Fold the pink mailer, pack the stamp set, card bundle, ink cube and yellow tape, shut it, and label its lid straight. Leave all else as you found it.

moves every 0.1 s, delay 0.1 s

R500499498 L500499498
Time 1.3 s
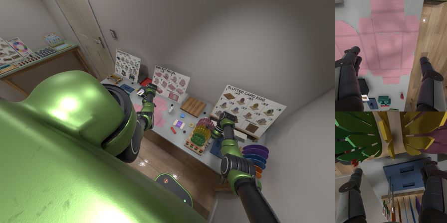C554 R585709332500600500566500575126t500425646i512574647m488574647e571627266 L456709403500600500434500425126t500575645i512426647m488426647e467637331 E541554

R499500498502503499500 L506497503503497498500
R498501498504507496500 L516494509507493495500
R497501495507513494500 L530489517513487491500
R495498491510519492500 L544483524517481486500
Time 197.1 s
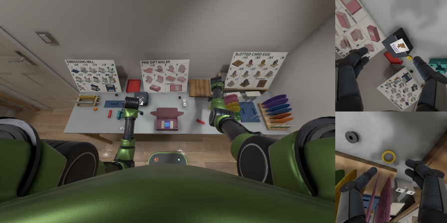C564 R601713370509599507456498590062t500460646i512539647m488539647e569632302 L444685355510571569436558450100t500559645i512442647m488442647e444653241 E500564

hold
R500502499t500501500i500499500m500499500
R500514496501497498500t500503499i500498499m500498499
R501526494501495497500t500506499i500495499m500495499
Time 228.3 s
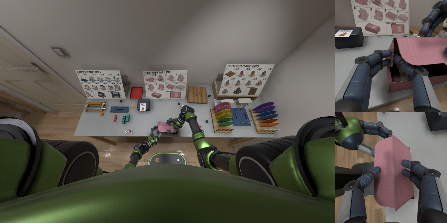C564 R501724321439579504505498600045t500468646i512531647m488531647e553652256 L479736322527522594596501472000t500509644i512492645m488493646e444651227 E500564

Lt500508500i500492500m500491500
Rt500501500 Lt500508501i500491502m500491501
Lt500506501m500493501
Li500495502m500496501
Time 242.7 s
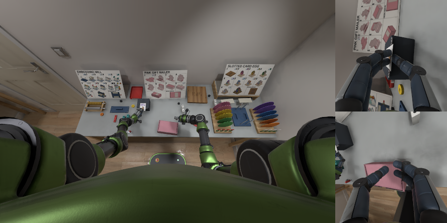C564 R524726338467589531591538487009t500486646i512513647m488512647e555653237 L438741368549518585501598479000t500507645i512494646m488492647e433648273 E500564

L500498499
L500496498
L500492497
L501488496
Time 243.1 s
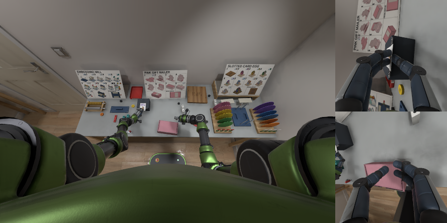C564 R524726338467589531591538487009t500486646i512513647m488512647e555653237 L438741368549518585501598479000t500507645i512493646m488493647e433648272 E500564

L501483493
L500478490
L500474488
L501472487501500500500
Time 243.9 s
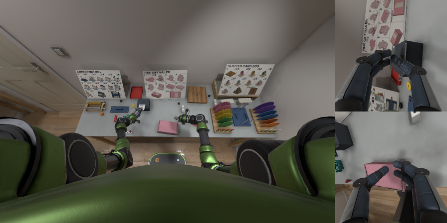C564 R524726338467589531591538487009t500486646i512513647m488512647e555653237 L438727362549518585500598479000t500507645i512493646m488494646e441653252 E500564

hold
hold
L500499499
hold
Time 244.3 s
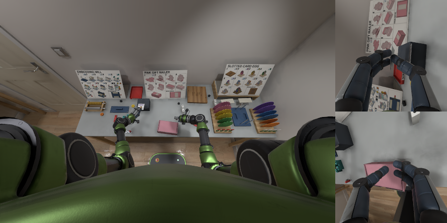C564 R524726338467589531591538487009t500486646i512513647m488512647e555653238 L438722361549518585500598479000t500507645i512493646m488494646e443653249 E500564

L502499498
L509499494499501500500
L519499488497501500500
L531500482495502500500
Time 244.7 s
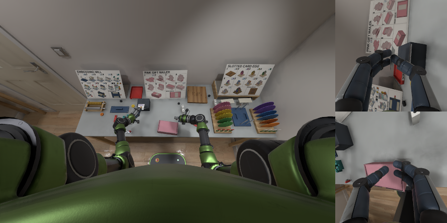C564 R524726338467589531591538487009t500486646i512513647m488512647e555653237 L439722360549518585500598479000t500507645i512493646m488494646e444653248 E500564

L543500476494503500500
L555500469493504501500
L564499464492504501500
L568499458491504501500
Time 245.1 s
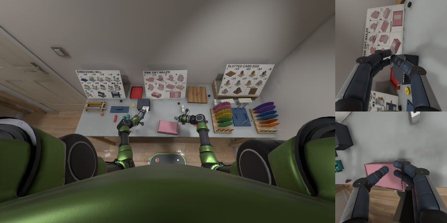C564 R524726338467589531591538487009t500486646i512513647m488512647e555653237 L451723354551524583499596473000t500507645i512493646m488494646e447653239 E500564

L568498456490504500500
L565499458490505500500
R500500499 L563501462490505500500
L561504465491505500500
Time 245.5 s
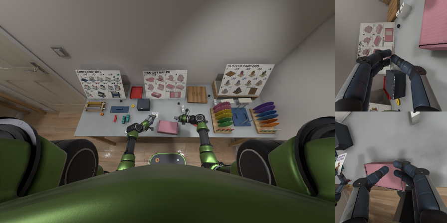C564 R523726338467589531591538487009t500486646i512513647m488512647e555653238 L473723340554533577497593462000t500507645i512493646m488494646e445651226 E500564

L558507465491505500500
L553508469492504500500
L546509472493504500500
L538509478495503500500
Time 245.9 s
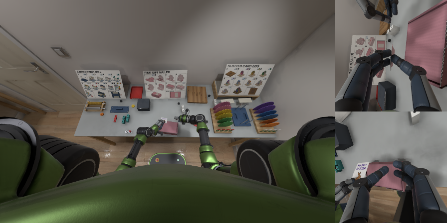C564 R524726338467589531591538487009t500486646i512513647m488512647e555653238 L493725329557541571495588453000t500507645i512493646m488494646e438650223 E500564

L529509483496502500500
L518506490
L509503495
hold
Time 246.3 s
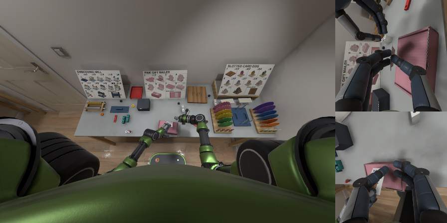C564 R524726338467589531591538487009t500486646i512513647m488512647e555653238 L503728323559545568493586449000t500507645i512493646m488494646e435651226 E500564

hold
R500499499
hold
L501502499500501500500
L502506499500502500500
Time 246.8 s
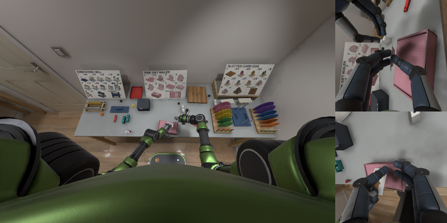C564 R524726338467589531591538487009t500486646i512513647m488512647e555653238 L504728323559545567493586449000t500507645i512493646m488494646e435651226 E500564

R493500500 L503509500
R480501502500499500500 L502510500
R463504504 L501510500500501500500
R447507505500498499500 L500510499
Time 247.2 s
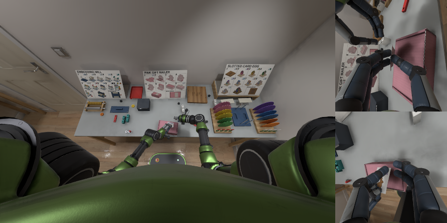C564 R522726339467589531592538487009t500486646i512513647m488512647e555653238 L505731323560545566493586449000t500507645i512493646m488494646e436651228 E500564

R449510503 L500510498
R464512499 L499511496
R483513497 L499511494
R494516495 L499510493
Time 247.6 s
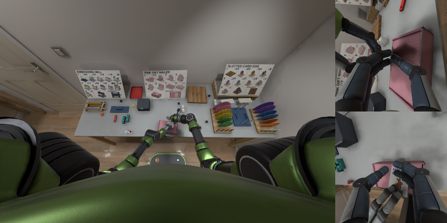C564 R506729340468590530592537488009t500486646i512513647m488512647e556653242 L505734323560545566492585449000t500507645i512493646m488494646e437651229 E500564

R499518495 L500507494
R501521496
R501520497
R501518497
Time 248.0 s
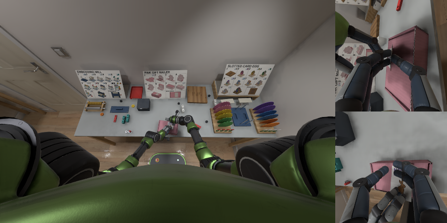C564 R505735339468590530592537488009t500486646i512513647m488512647e556653244 L505737321561545566492585449000t500507645i512493646m488494646e436651229 E500564

R501514498 Li500506498m500506498
R501510498
R500506499
hold
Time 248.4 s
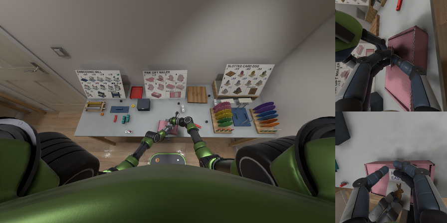C564 R505740338467590530592537488008t500486646i512513647m488511646e555653246 L505737321561545566492585449000t500507645i512493646m488494646e436651229 E500564

Rm500504502
hold
Rm500506503
Rm500507503
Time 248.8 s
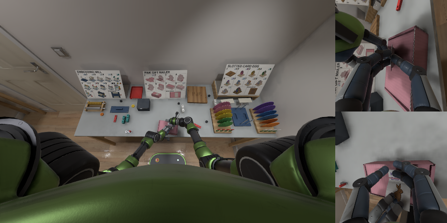C564 R505741338467590530592537488007t500486646i512513647m488509645e555653247 L505737321560545566492585449000t500507645i512493646m488495646e436651230 E500564

Rm500508504 Lt500495498i500505498m500504499
Rm500509504 L499497499t500498499i500502499m500501499
L500496500t500501500i500499500m500499500
R500502499m500510504 L500494500t500502500i500498500m500498500
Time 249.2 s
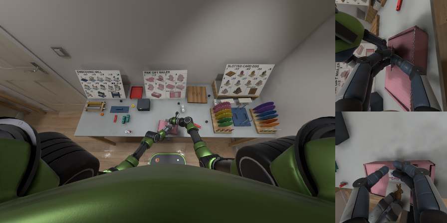C564 R505741338467590530592537488007t500486646i512513647m488509645e555653247 L505737321560545566492585449000t500508645i512493646m488495647e436651229 E500564

Rm500511504 L500494500t500503500i500496500m500496500
L500496495t500503499i500495500m500495500
Rm500512505 L499498488t500508499i500492500m500490500
Rm500513505 L498499480t500507499
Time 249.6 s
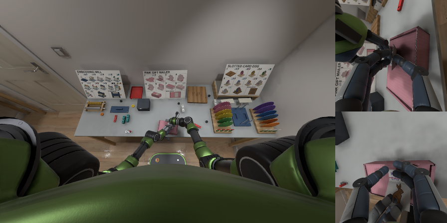C564 R505741338467590530592537488007t500486646i512513647m488509645e555653247 L505736321560545566492585449006t500513646i512489646m488491646e436651229 E500564

Rm500514505 L497499473t500503499i500497500m500496500
Rm500515505 L496500467
Rm500515505 L495503467t500501500i500503500m500503500
Rm500516505 L496507470499498501500t500498500i500502500m500502500
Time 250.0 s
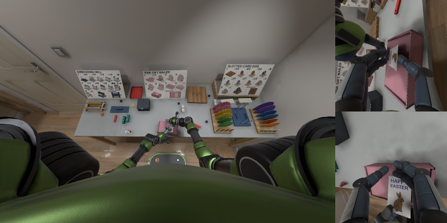C564 R505740338467590530592537488008t500486646i512513647m488510646e555653247 L504736314560545566492585449018t500520645i512484646m488484646e432650225 E500564

L498513475497496502500t500495499i500503499m500503499
Rm500516505 L503520480493492505500t500492497i500504498m500505498
Rm500516505 L506527485491488508500i500504498m500504498
Rm500517505 L507527494492490508500t500495499i500504499m500504499
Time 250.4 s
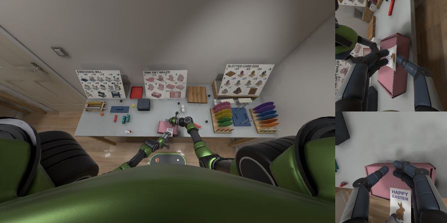C564 R505740339467590530592537488008t500486646i512513647m488511646e555653247 L503739306557548567492584446011t500516644i512488645m488488646e427649224 E500564

L506523502t500497500
Rm500518505 L504518507t500498500i500502500m500502500
L503513509499499501500i500502500
Lt500499500m500502500
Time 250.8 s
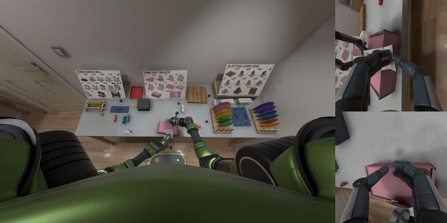C564 R505740339467590530592538488008t500486646i512513647m488511646e555653247 L505748305547556568492579440002t500511643i512491644m488491645e429651230 E500564

Rm500519506 L501503504i500502500
Lt500498500
Rm500520506 Lt500497499
Li500502500
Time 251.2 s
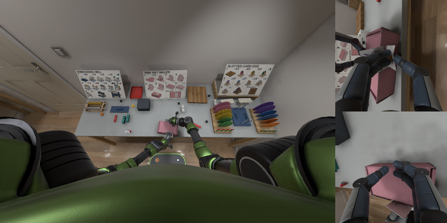C564 R505740339467590530592538488009t500486646i512513647m488511646e555653247 L505749306547557568492579439002t500511643i512492645m488493645e432651232 E500564

hold
Rm500520505 L500499500t500497499i500503499m500501500
L500499499t500496499
Rm500521505 L499498497500501499500i500504499m500502500
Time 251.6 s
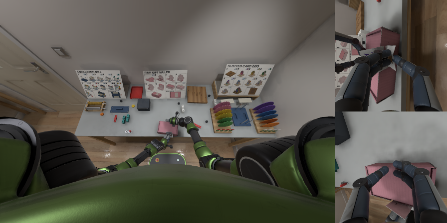C564 R505740339467590530592538488009t500486646i512513647m488511646e555653247 L505749307547557568492579439001t500511643i512492645m488493645e432651232 E500564

L498496494501501499500
L497494492501502499500
L497493490502502499500t500500501i500501500
Rm500522506 L498491489502503498500
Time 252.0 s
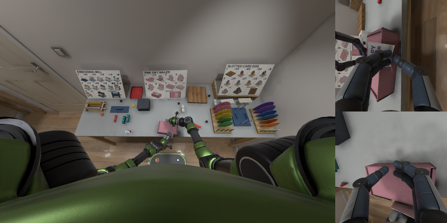C564 R505740339467590530592538488009t500486646i512513647m488511646e555653247 L504748305548556568492580440000t500508643i512494645m488494645e430651230 E500564

L498490487503503497500t500499500m500502499
L498488485503504497500t500501500i500500501m500501500
Rm500522505 L498485483504504497500t500500501
L498483483504505497500t500500501
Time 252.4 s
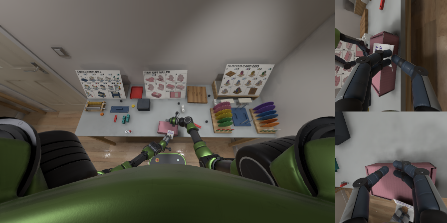C564 R505740339467590530592538488009t500486646i512513647m488512646e555653247 L504745301551553568492581442000t500509644i512494645m488494645e426649227 E500564

Rm500523505 L498481485504505497500t500499500
L499477490503505496500i500502499m500501500
L499472495503504497500
L499470500503503497500m500502500
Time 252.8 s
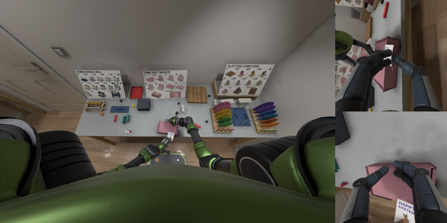C564 R505740339467590530592538488009t500486646i512513647m488512646e555653247 L503739296557548567492584446000t500509644i512494646m488494645e420647223 E500564

L500471503i500501500
Rm500523505 L500478503501502499500
hold
L500494501t500498500
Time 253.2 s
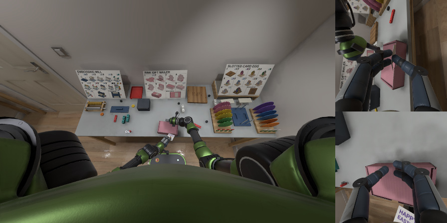C564 R505740339467590530592538488009t500486646i512513647m488512646e555653247 L503730296560545566493585448000t500510644i512494646m488495646e417645219 E500564

hold
Rm500524506 Lt500498499
Lt500497499i500502499m500502499
Li500503499m500503499
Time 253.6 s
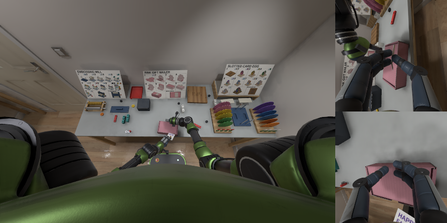C564 R505740339467590530592538488009t500486646i512513647m488512646e555653247 L503728297561545566492585449000t500509645i512494646m488495646e417644218 E500564

Lt500496499
L501501500t500496498m500504498
Li500503499
hold
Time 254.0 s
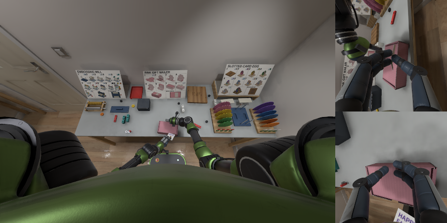C564 R505740339467590530592538488009t500486646i512513647m488512646e555653247 L503728297561545566492585449000t500509645i512494646m488495646e417644218 E500564

Li500504499
hold
hold
R502498499 L501499503500499500500i500503499
